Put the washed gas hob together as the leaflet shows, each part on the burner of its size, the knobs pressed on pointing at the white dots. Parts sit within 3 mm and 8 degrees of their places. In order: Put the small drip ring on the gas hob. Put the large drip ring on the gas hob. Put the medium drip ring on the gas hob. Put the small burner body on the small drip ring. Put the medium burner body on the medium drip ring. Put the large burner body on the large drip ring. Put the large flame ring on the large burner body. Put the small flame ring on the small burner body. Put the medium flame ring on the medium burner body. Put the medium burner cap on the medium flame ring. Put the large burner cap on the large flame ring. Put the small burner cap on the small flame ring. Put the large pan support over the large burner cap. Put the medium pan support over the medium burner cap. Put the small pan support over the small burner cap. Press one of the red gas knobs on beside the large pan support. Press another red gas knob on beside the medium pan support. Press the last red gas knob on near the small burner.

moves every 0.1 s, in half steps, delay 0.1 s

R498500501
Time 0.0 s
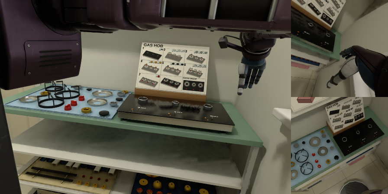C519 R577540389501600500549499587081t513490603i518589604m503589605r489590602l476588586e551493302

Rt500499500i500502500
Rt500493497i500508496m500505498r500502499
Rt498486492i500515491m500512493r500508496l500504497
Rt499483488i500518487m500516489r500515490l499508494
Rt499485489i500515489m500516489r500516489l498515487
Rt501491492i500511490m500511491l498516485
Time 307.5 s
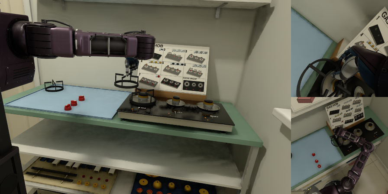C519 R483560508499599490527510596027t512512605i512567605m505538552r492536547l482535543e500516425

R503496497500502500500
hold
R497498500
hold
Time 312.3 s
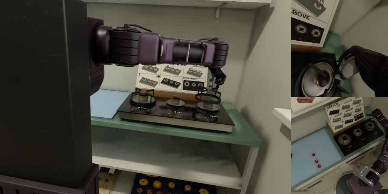C519 R598570489497599487579510561027t512512605i512567605m505538552r492536547l482535543e560518413

R503524497
R499520498
R497514500
hold
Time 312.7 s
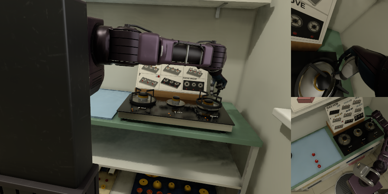C519 R599575489497599486580510559027t512512605i512567605m505538552r492536547l482535543e560520415

R496500498
R496498498
hold
hold
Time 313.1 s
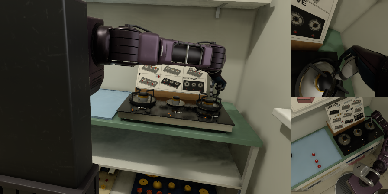C519 R599577489498599486580510559027t512512605i512567605m505538552r492536547l482535543e559521415

hold
R496498495
hold
R496502495
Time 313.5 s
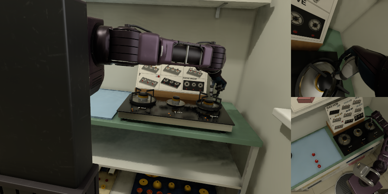C519 R599577489498599486580510559027t512512605i512567605m505538552r492536547l482535543e559521415

R497504497
R497506497
R496504498
R496504498
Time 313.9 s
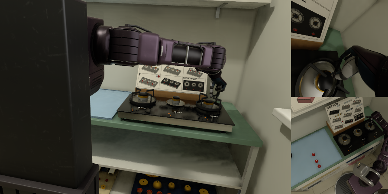C519 R599578488498599486580510559027t512512605i512567605m505538552r492536547l482535543e560522415

hold
hold
hold
hold
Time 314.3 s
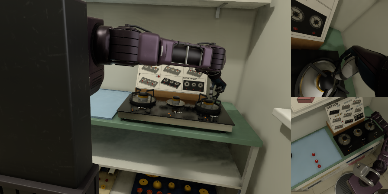C519 R599579488498599486580510559027t512512605i512567605m505538552r492536547l482535543e559522415

hold
R496496498
hold
hold
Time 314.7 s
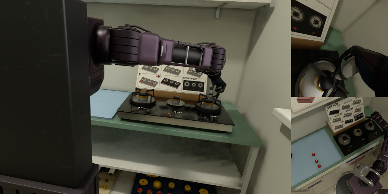C519 R599579488498599486580510559027t512512605i512567605m505538552r492536547l482535543e559522415

R496496498
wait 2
R496498498
R496502498
R496504498
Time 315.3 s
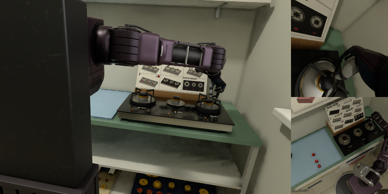C519 R599579488498599486580510559027t512512605i512567605m505538552r492536547l482535543e560522415

R496504498
hold
hold
hold
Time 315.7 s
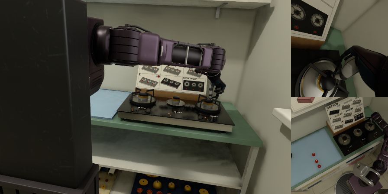C519 R599581488498599486580510559027t512512605i512567605m505538552r492536547l482535543e559522415

R497498497
Rt501519497i503481497
Rt500506499i501493499
Rt500499500i500501500
Rt500497500i499503500
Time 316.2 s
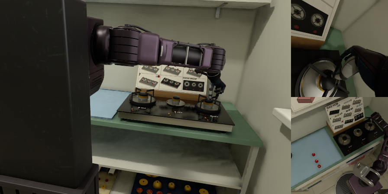C519 R599581488498599486580510559029t512511605i512568605m505538552r492536547l482535543e559523415

Rt500495500i499505500
Rt500492500i500507500m500499504r500499504l500500501
Rt500495500i500505500m500500505r500499503l500498505
Ri501501500m500500505r500498506l500499503
Rt501501500m500500505r500500503
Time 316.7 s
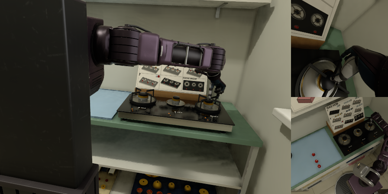C519 R599581488497599486580510559039t512504605i512575605m505537555r492535549l482534544e559523415

Rm500500505r500501503l501499502
R499496498r500500502l501499503
R499492498m500500502
R499484498
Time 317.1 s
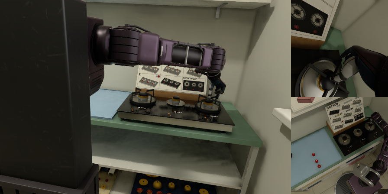C519 R599580488497599486580510559038t513505605i513574605m505537561r492535553l482533548e559522415

R496468498r500499501l500500501
R497454497
R497450497
R497454497r500500501
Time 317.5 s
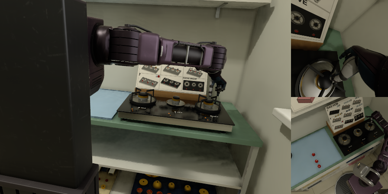C519 R599575488497599486580510559038t513505605i513574605m505537562r492534555l482533550e560521414

R496470498
R497486500
hold
hold
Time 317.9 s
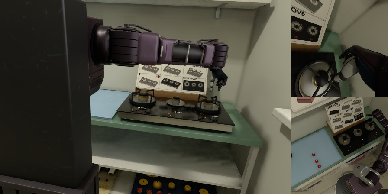C519 R599569488497599486580510559038t513505605i513574605m505537562r492534555l482533550e560519413

hold
hold
R482496500502498499500
R466494502502494499500
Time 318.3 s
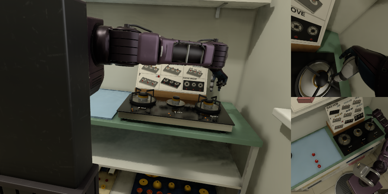C519 R599570488497599486580510559038t513505605i513574605m505537562r492534556l482533550e560519413

R448492503504488499500
R435490506504482499500e509490477
R415490510506474498500
R401488511506468498500i500499500
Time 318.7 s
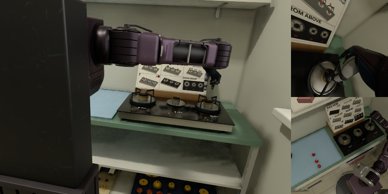C519 R589568489500599489574508566038t513505605i513574605m505537562r492534556l482533550e562518410

R391490512506464498500t500505500i501493500r500500499
R388494511506462498500t499500500i500499500r499500500
R389498513507460499500i500501500
R388498514507460499500t500498500
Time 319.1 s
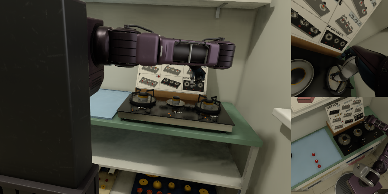C519 R568567492504600493557503582034t513507605i513571605m505537562r491534555l482533550e563517406

R386498515507460502500
R380498518507460502500r501500500e494498521
R380496518507462502500
R381496519506462501500
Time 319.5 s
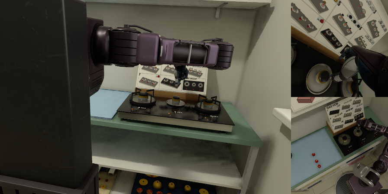C519 R546567495505600499533499594037t513506605i513573605m505537562r491534555l482533550e562518408

R381498519504462502500
R382502524504462502500i500499500
R384504525505462503500
R387506525505464503500e475504551
